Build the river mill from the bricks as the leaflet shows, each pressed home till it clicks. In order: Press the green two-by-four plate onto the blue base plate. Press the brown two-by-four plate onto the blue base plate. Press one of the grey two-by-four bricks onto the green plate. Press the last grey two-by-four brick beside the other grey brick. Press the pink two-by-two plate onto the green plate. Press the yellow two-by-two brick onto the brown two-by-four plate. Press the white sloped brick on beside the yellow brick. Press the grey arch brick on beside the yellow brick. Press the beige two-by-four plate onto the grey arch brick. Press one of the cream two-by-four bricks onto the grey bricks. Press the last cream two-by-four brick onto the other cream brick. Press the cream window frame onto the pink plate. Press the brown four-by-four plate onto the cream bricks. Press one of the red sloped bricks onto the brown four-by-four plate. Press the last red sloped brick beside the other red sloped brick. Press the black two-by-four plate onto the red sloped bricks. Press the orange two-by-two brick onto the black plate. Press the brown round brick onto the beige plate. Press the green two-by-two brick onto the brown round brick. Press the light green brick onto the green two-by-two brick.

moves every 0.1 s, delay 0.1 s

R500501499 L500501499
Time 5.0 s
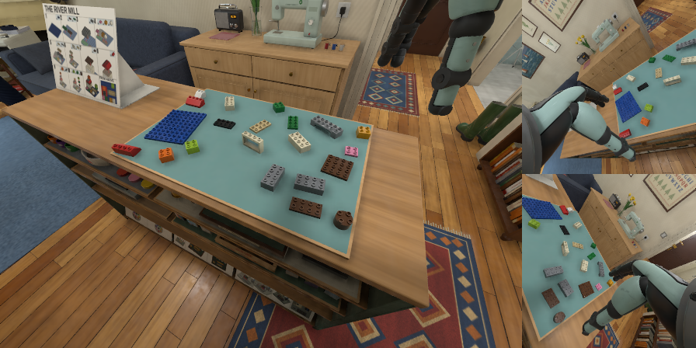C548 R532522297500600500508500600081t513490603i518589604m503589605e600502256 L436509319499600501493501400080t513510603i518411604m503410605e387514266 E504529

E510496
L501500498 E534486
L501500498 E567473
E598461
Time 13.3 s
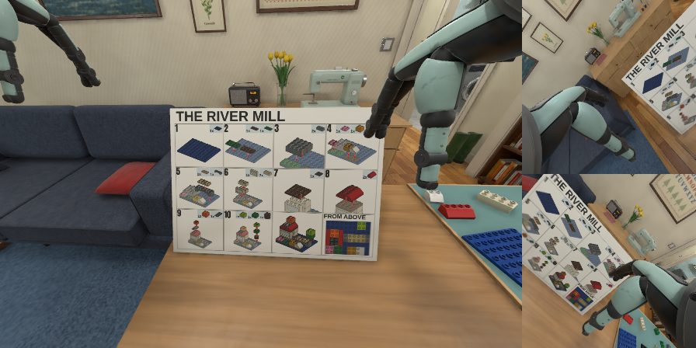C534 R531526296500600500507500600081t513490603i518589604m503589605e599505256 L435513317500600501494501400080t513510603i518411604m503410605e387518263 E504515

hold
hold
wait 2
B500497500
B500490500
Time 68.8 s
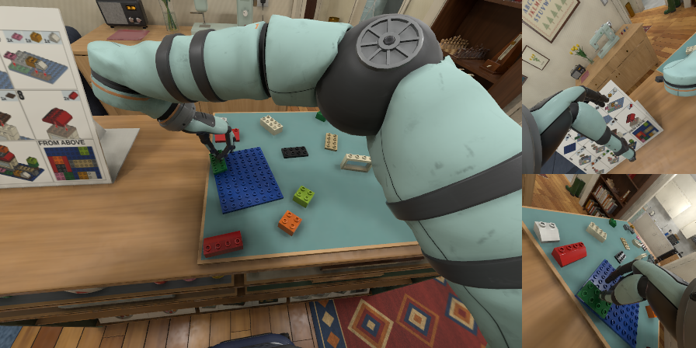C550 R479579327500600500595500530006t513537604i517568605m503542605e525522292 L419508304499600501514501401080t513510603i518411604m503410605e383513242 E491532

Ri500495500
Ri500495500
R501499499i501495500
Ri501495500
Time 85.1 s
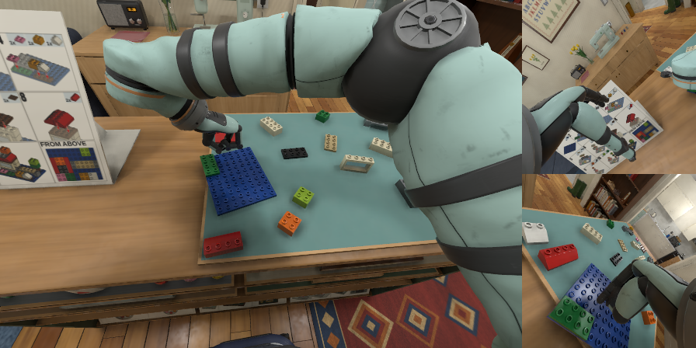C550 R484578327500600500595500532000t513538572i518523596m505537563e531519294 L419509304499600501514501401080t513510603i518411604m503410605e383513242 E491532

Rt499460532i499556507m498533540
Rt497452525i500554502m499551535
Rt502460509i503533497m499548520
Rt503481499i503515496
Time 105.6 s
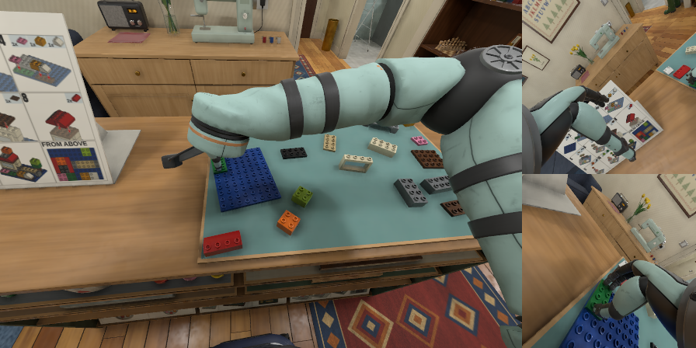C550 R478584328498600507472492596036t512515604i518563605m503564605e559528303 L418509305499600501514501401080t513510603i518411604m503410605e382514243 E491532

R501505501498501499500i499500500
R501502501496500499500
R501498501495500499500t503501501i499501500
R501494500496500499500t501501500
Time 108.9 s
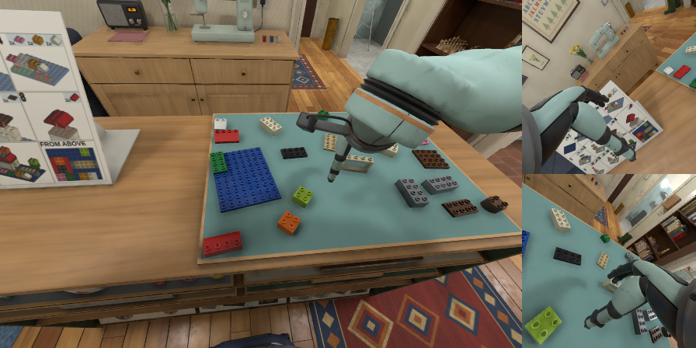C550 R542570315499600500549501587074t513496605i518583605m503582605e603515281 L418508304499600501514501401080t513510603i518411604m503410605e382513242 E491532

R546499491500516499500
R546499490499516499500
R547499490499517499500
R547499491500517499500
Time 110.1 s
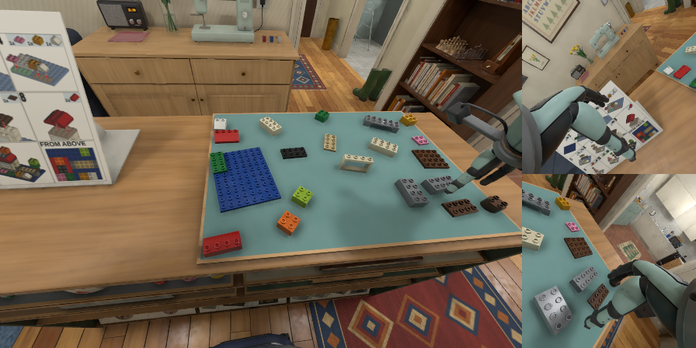C550 R600571304499600500595501532074t513496605i518583605m503582605e629530243 L418508304499600501514501401080t513510603i518411604m503410605e382513242 E491532

R521513495500508499500
R513516496500505499500
R507514497e499498498
R504510498500501500500
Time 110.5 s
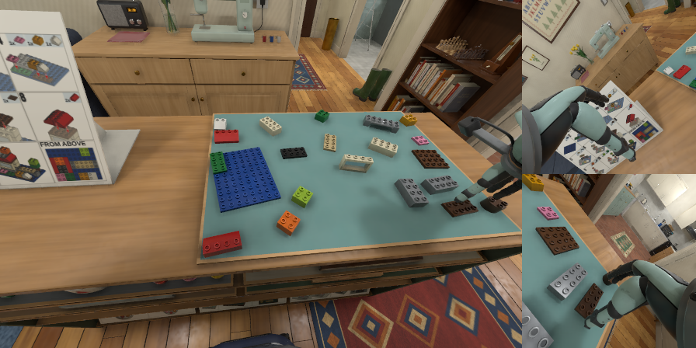C550 R609577303500600500598501522074t513496605i518583605m503582605e630532237 L418508304499600501514501401080t513510603i518411604m503410605e382513242 E491532

R502506499
R501501499501501500500
hold
hold
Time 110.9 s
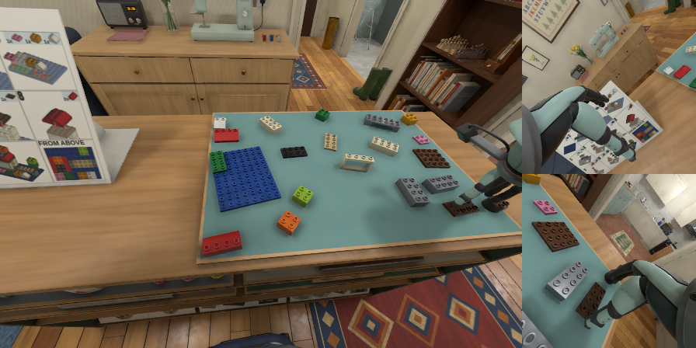C550 R610580302499600500598501520074t513496605i518583605m503582605e630531236 L418508304499600501514501401080t513510603i518411604m503410605e382513242 E491532

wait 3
R499498499
hold
R499498499
hold
hold
R500502499
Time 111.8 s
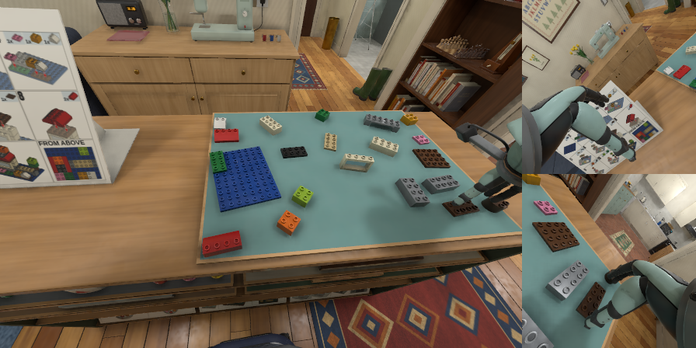C550 R609579302499600500598501520074t513496605i518583605m503582605e630531236 L418508304499600501514501401080t513510603i518411604m503410605e382513242 E491532

R500506499
R499509499
R498511499
R499510498
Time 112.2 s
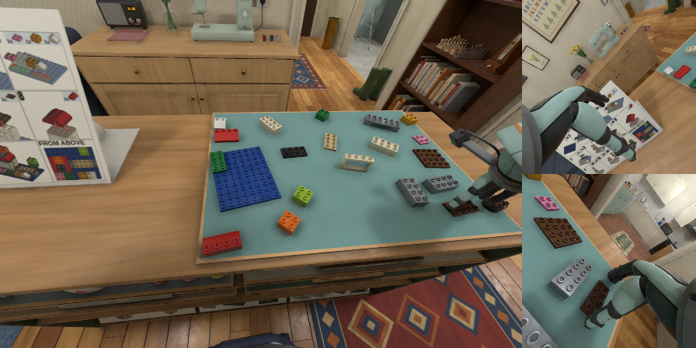C550 R609583302500600500598500521074t513496605i518583605m503582605e630531236 L418508304499600501514501401080t513510603i518411604m503410605e382513242 E491532

R499507499
R499503499
R499501499
hold
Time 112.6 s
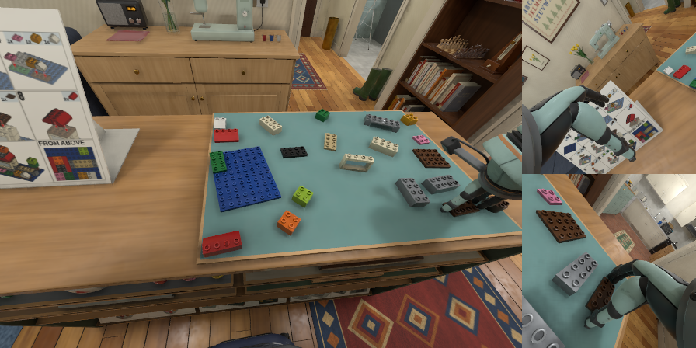C550 R609586302500600500598500521074t513496605i518583605m503583605e630531237 L418508304499600501514501401080t513510603i518411604m503410605e382513242 E491532

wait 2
Rt500504500i500495500m500494500
Rt500510500i500489500m500489500
Rt500510499i500488500m500488500
Rt500509499i500491500m500490500
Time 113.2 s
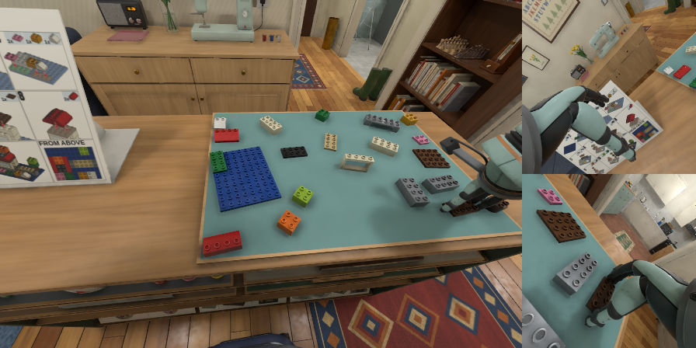C550 R609586302500600500598500521066t513500605i517578605m503579605e630531237 L418508304499600501514501401080t513510603i518411604m503410605e382513242 E491532

Rt500503500i500495500m500495500
Rt500506500i500496500m501496500
Rm501499500
Rt500508500i500496500m500497500
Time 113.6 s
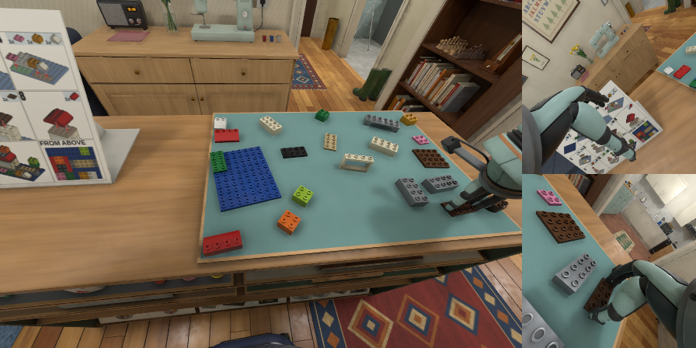C550 R609586302500600501598500520052t513507604i517570605m503571605e630531238 L418508304499600501514501401080t513510603i518411604m503410605e382513243 E491532

Rt500512500i500493500m500495500
Rt501511499i500493500
Rm500495500
Rt500504500m500494500
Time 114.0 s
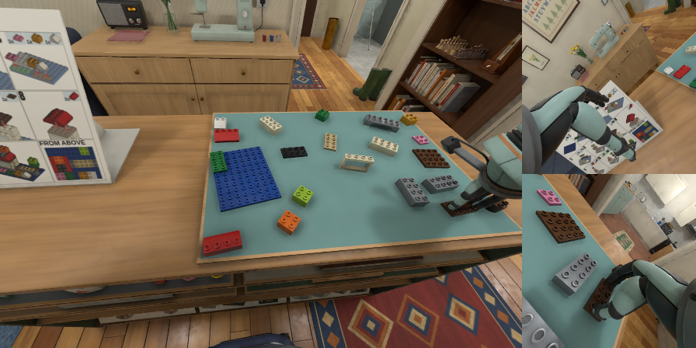C550 R609586302500600501598500520040t513516604i517567605m503569605e630531238 L418508304499600501514501401080t513510603i518411604m503410605e382513243 E491532

Rt499500500
Rt500498501m500496500
Ri501498500m500497500
R499501499499501501500t500497501i501499500m500498500
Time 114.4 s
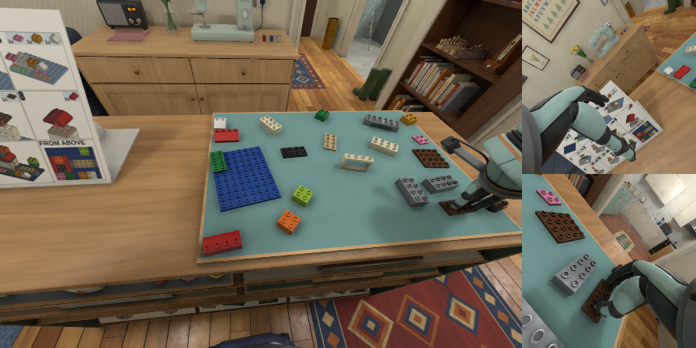C550 R609586302500600501598500520034t513519604i517564605m503567605e630531238 L418508304499600501514501401080t513510603i518411604m503410605e382513243 E491532

R499501497500504501500
R499501495500508501500t500498500
R499501494499511501500t500498500i500499500
R500500493500513500500m500498500
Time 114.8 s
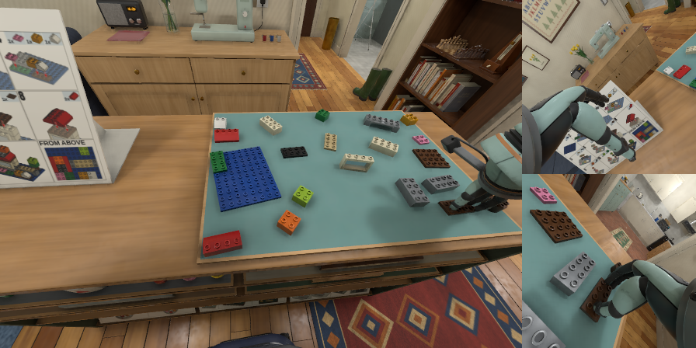C550 R609586302500600501599500514037t513517604i518565605m503567605e630530238 L418508304499600501514501401080t513510603i518411604m503410605e382513243 E491532

R500500493500514500500i499500500
R499500493500514501500t499495500i499503500m500502500
R499500492500514501500t499499500i499500500m500499500
R500500492499513501500i500499500
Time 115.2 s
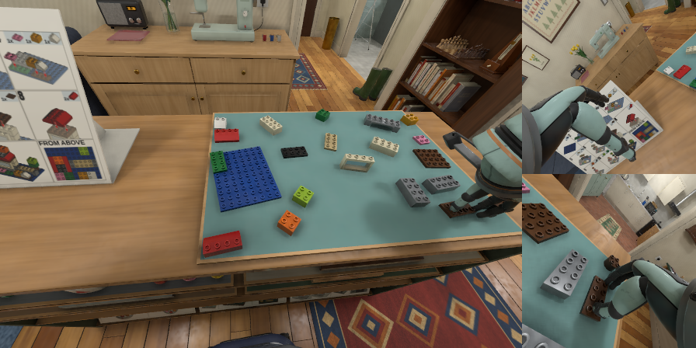C550 R609586299500600501600500497037t514516604i518565605m503566605e630530241 L418508304499600501514501401080t513510603i518411604m503410605e382513242 E491532

R500500493499511500500t499497500i500501500m500501500
R500500496500508500500
R500499497500506500500t498501500i500499500m501500500
Rt498498500i500501500m500501500
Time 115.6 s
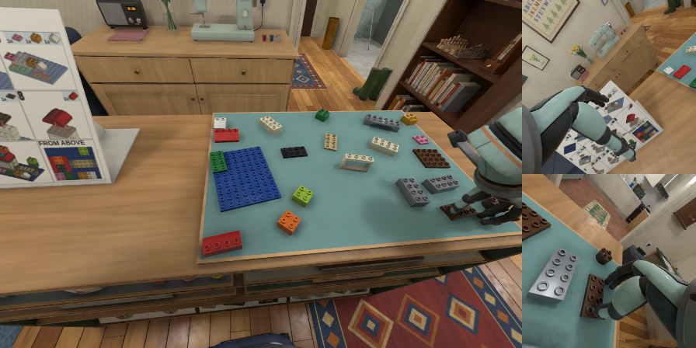C550 R608586297500600500598500478041t514513604i517567605m503567605e629529243 L418508304499600501514501401080t513510603i518411604m503410605e382513242 E491532

R500499498500501500500t498497500i500501500m500501500
hold
hold
hold
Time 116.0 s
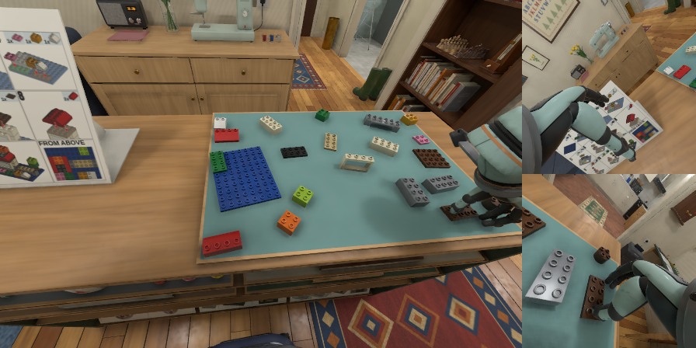C550 R608586296500600500597500475044t513511604i517568605m503568605e629529243 L418508304499600501514501401080t513510603i518411604m503410605e382513242 E491532

hold
Rt500500501
hold
hold
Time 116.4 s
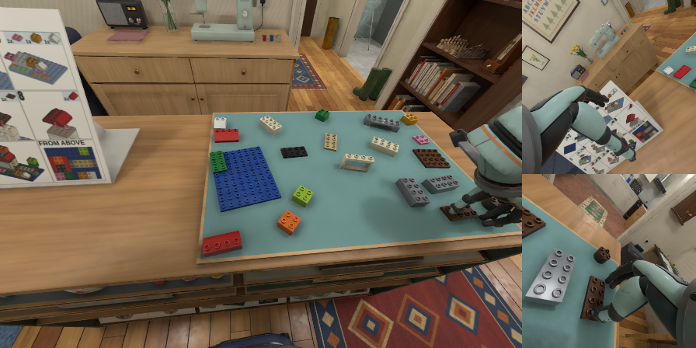C550 R608586296500600500597500475046t513510604i517569605m503568605e629529243 L418508304499600501514501401080t513510603i518411604m503410605e382513242 E491532

hold
hold
hold
hold
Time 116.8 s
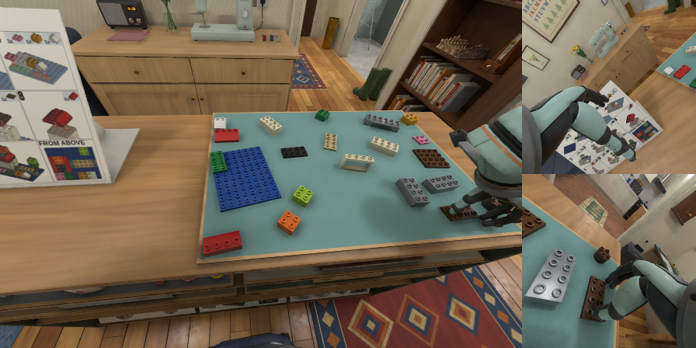C550 R608586296500600500597500475046t513510605i517569605m503568605e629529243 L418508304499600501514501401080t513510603i518411604m503410605e382513242 E491532

hold
hold
hold
R498499499
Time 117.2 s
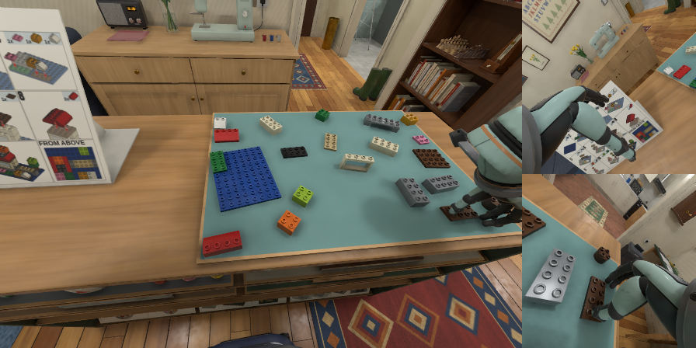C550 R608586296500600500597500475046t513510605i517569605m503568605e629529243 L418508304499600501514501401080t513510603i518411604m503410605e382513242 E491532

R495499498
R492499497
R490500497
R489499496
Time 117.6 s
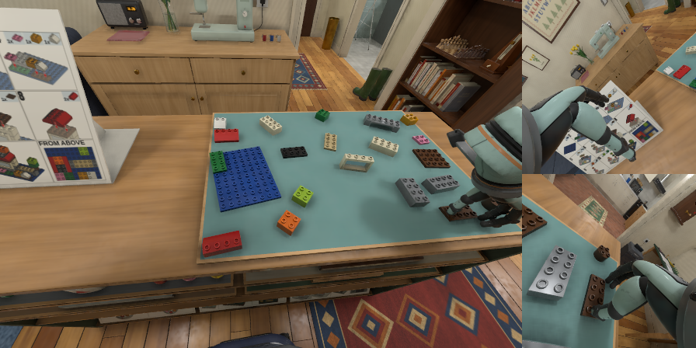C550 R606586296500600500597500475045t514511605i517569605m503568605e629529244 L418508304499600501514501401080t513510603i518411604m503410605e382513242 E491532

R488500496
R489500497
R491499497
R492499497
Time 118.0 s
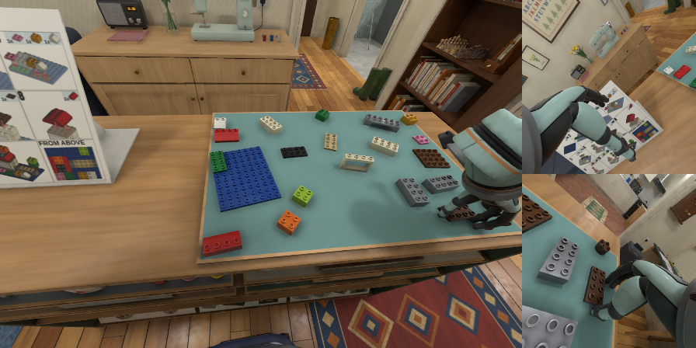C550 R601586295500600500597500475045t513510605i517568605m503568605e628529247 L418508304499600501514501401080t513510603i518411604m503410605e382513242 E491532

R494499497
R496499498
hold
hold
